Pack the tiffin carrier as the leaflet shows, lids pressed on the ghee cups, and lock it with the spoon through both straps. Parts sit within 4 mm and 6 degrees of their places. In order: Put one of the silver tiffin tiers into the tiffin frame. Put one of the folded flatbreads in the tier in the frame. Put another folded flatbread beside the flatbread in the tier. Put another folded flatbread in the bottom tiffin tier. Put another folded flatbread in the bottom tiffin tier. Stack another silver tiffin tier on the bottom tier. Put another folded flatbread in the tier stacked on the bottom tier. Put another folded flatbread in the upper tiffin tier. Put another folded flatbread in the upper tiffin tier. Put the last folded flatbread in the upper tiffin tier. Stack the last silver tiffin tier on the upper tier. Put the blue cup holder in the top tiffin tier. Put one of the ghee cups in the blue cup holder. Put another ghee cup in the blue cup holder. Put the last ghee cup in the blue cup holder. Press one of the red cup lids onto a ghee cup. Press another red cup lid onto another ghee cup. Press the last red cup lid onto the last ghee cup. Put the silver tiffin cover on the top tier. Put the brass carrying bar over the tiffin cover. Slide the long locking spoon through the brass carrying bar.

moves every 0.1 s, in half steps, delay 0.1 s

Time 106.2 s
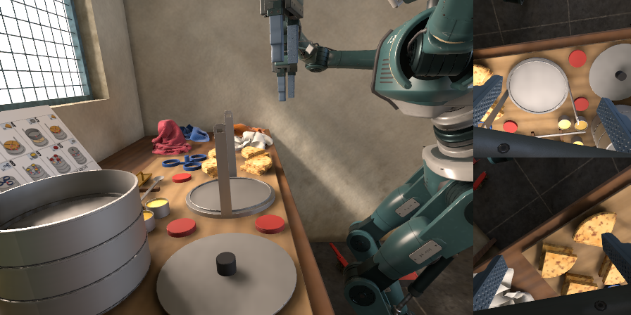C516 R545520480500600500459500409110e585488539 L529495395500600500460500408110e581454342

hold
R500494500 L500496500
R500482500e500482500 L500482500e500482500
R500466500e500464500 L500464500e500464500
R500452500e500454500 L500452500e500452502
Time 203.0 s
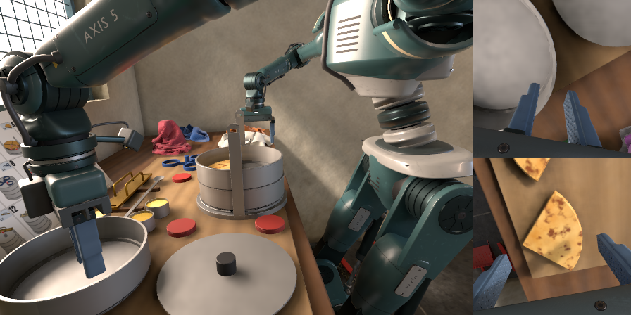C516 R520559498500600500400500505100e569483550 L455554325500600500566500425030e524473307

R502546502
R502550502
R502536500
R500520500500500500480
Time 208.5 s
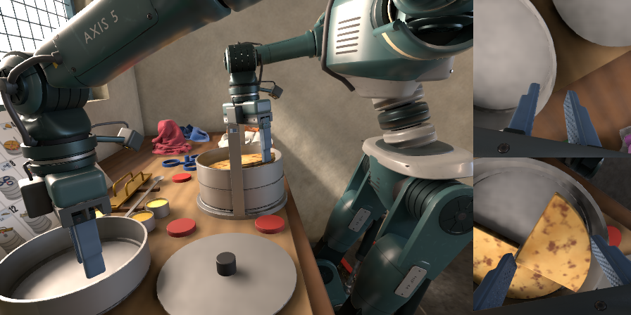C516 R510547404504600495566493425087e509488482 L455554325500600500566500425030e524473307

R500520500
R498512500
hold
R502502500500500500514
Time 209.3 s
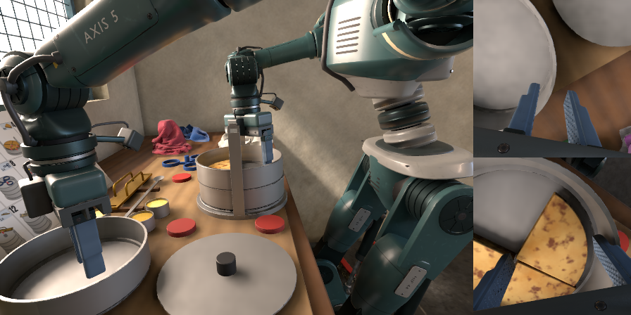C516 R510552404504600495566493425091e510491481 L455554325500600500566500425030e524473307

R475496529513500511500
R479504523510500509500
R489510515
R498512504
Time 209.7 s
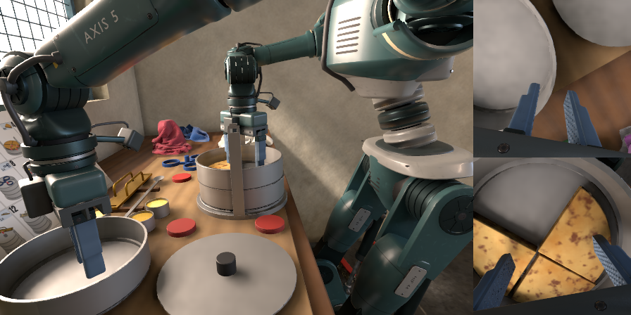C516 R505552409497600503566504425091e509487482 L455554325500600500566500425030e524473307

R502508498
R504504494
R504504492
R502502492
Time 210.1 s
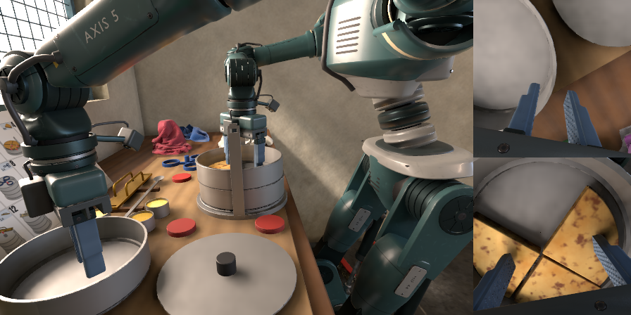C516 R505553410496600504566505425091e509488482 L455554325500600500566500425030e524473307

R500500494502500502500
R498492498
R490474508500506500500
R479456523500514500500
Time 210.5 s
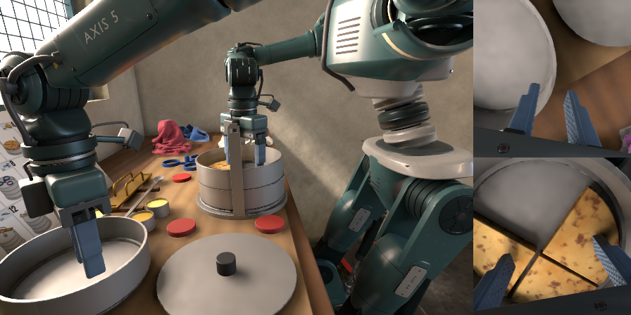C516 R505553409496600504566506425091e509488480 L455554325500600500566500425030e524473307

R464444546500530500500
R453440566500544500509
R447452591498560498500
R449468607498572498500
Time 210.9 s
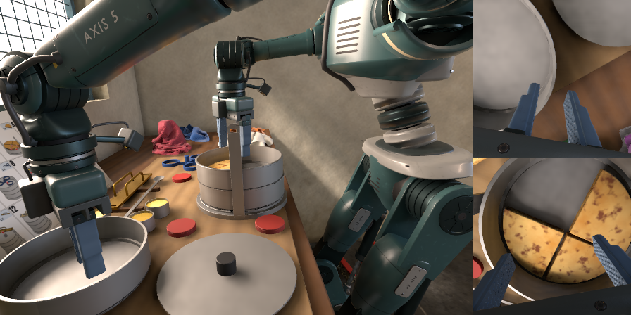C516 R498542417497600505549506413094e509482489 L455554325500600500566500425030e524473307

R466482616498582500500
R486490617498586500500
R516498615498588500500
R546504612498586500500
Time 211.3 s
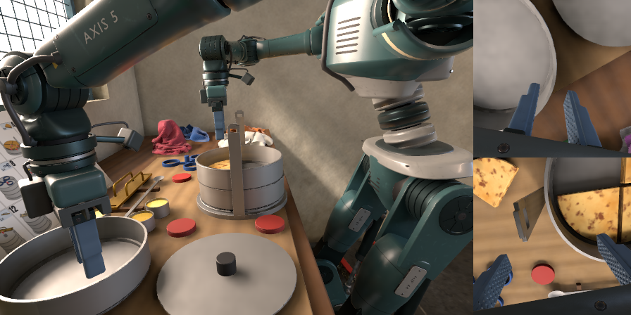C516 R491537441500600503494503400100e516480510 L455554325500600500566500425030e524473307

R571510599500580500500
R582516582500576500500
R577534560500574500500
R562556541498574500500
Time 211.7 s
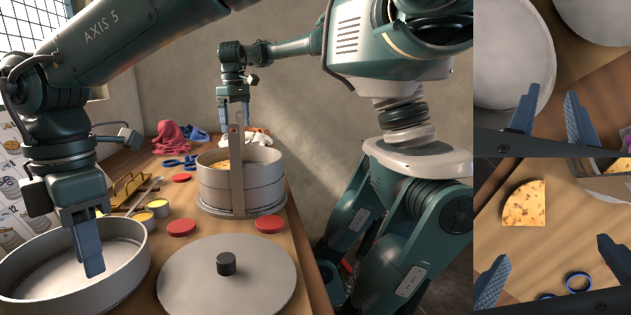C516 R504538462501600502438502422100e532481531 L455554325500600500566500425030e524473307

R539570522498574500500
R518572509500572500500
R506562500500554500500
R502546496500532502500
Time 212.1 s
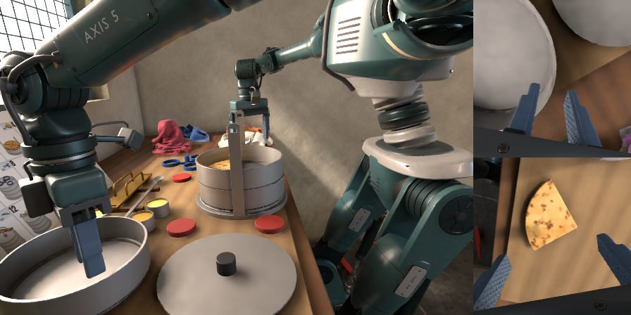C516 R513552468501600500406501465100e541488537 L455554325500600500566500425030e524473307

R500528498500516502500
R500516500
hold
hold
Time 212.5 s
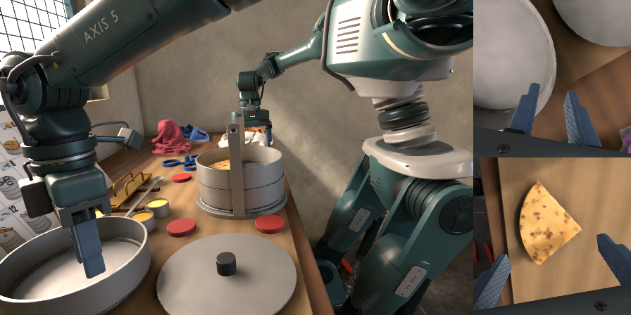C516 R513559467500600500402500480100e541491536 L455554325500600500566500425030e524473307

hold
R500514498
R500532496e496508494
R500544498500498500500e496512492
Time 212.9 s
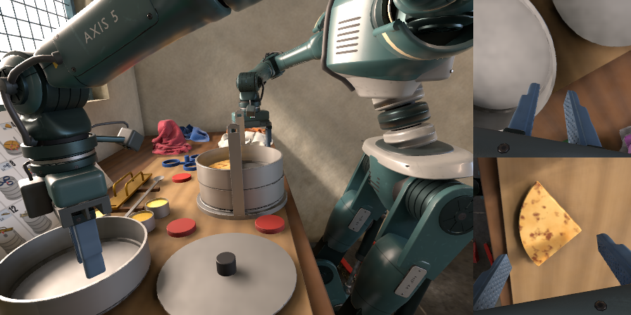C516 R513560467500600500402500480100e541492536 L455554325500600500566500425030e524473307

R500546500
R500536500
R500520500
hold
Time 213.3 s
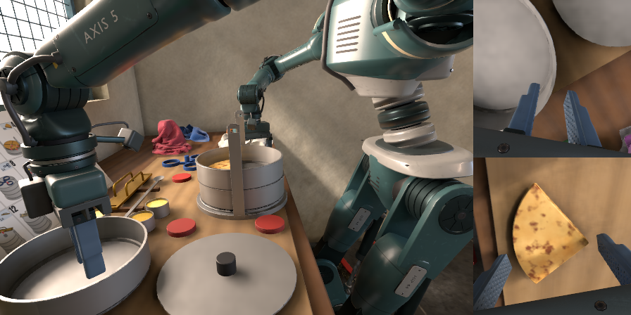C516 R513569467500600500402500479100e540495535 L455554325500600500566500425030e524473307

hold
R500500500500500500481
hold
hold
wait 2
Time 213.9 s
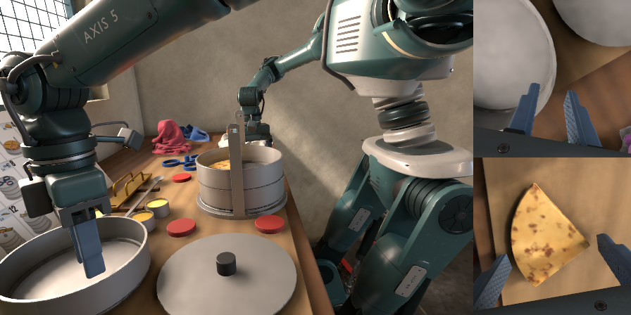C516 R513570467500600500402500479100e540495534 L455554325500600500566500425030e524473307

hold
hold
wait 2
R500494500
R500484500500500500490
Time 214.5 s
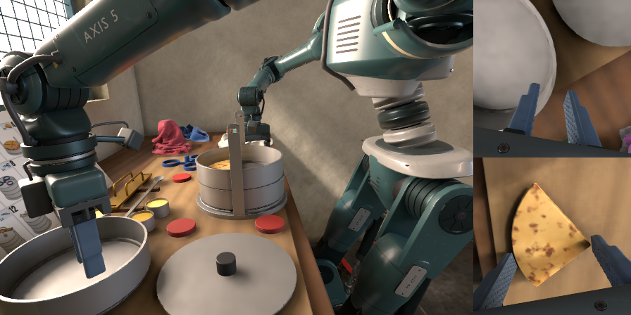C516 R513570467500600500402500479087e540495534 L455554325500600500566500425030e524473307

R500462498
R500440496500498498500
R498424496
R496418498500496500500
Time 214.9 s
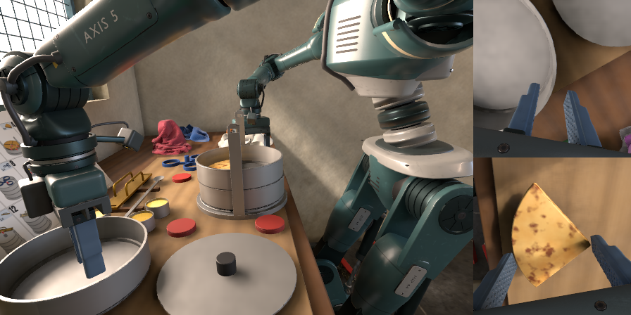C516 R513562467500600500402500478087e540492535 L455554325500600500566500425030e524473307

R498434498
R502458498
R502482498
R500494498
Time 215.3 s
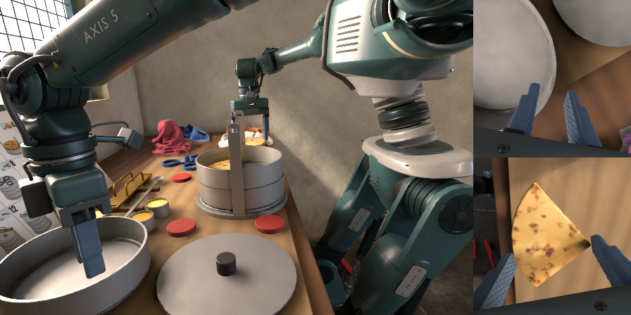C516 R513549466500600500403500477087e540487536 L455554325500600500566500425030e524473307

hold
hold
R500482498500498500500 L500512500
R498460492500496500500 L502526498
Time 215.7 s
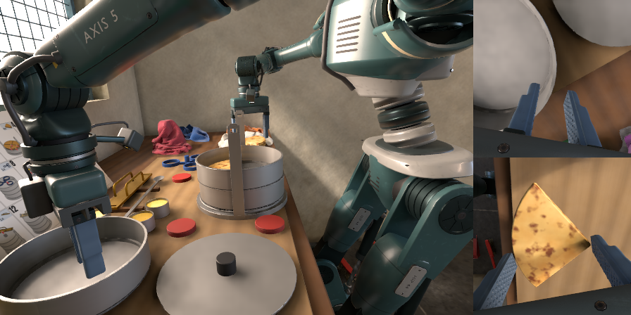C516 R513548466500600500403500477087e539487536 L455554325500600500566500425030e524473307

R497426480500492498500e477462487 L502544498
R498400470500490498500 L502556500
R502384468500488498500 L500556502
R508386468500484498500 L500544500
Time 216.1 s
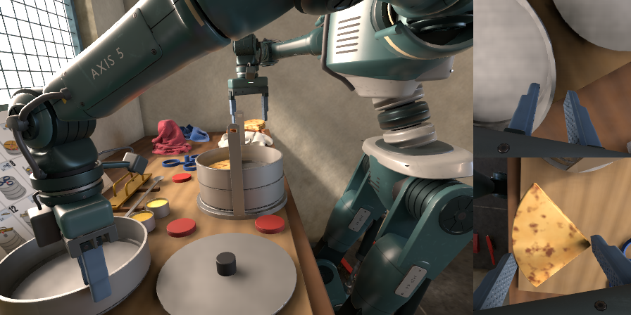C516 R513531461501600500404501471087e535480534 L455564325500600500566500425030e522477308

R512408451502474498500 L500528500
R512436427502466496500 L500518498500500500470
R513466401502456496500
R510486387502450496500 L500504500
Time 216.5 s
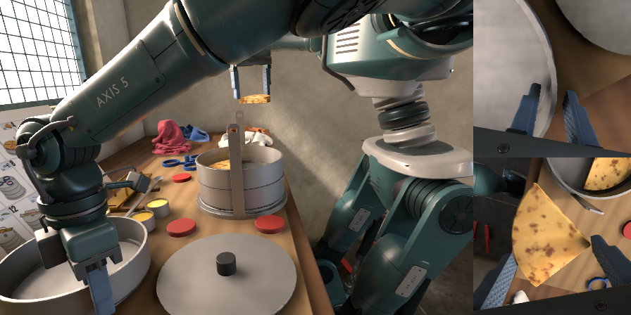C516 R515513449503600501412503452087e526471524 L455569324500600500566500425023e521481310

R503498394502452498500
R489502408502458498500 L500500500
R476508429502466498500e472494427
R471516445500474498500 Le498494502
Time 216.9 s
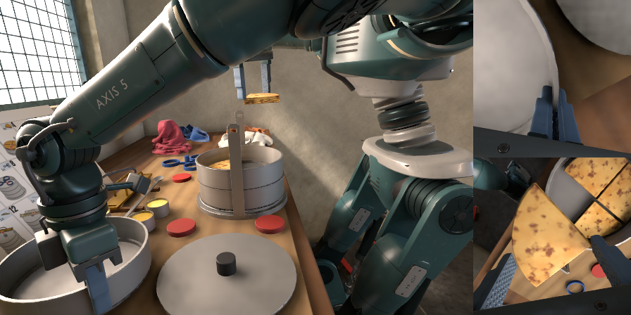C516 R515512428504600505434507426087e513469502 L455569325500600500566500425003e521481310

R472524461500482500500
R479534475500488500500
R487552485500494500500 L500494500
R492566492 L500484502
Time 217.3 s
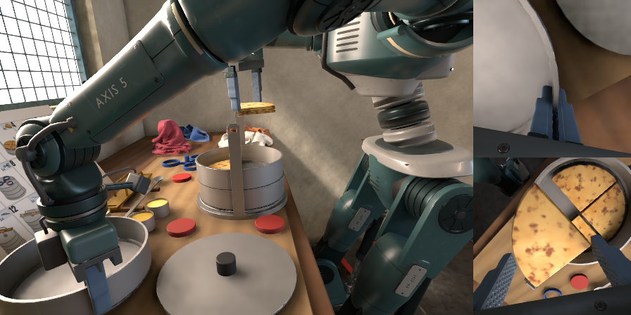C516 R510519420504600506443507418087e510470492 L455569325500600500566500425003e521480310

R494576498500498500500 L502464506
R496578502 L509442514
R498566500 L519422525
R500550498 L530414535e527454473
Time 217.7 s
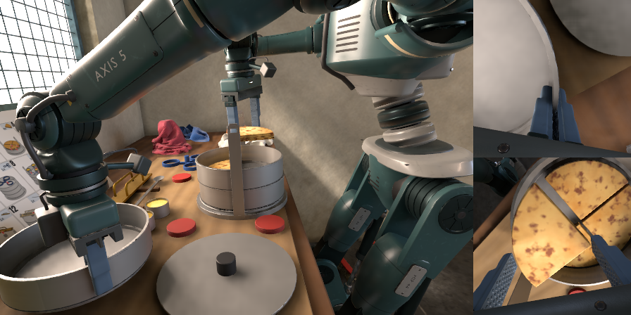C516 R509535420505600506444508417087e510479492 L456561326500600500566499425003e522477308

R500530498 L530430535e521458481
R500514500 L523454527
L513478515
hold
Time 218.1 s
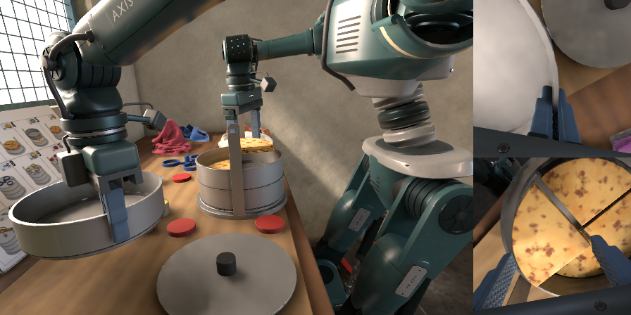C516 R508540420504600506444507417087e510483491 L462548333500600500566500425003e527469304

R500500500
L498498500
R500502500
R502510500
R502522502
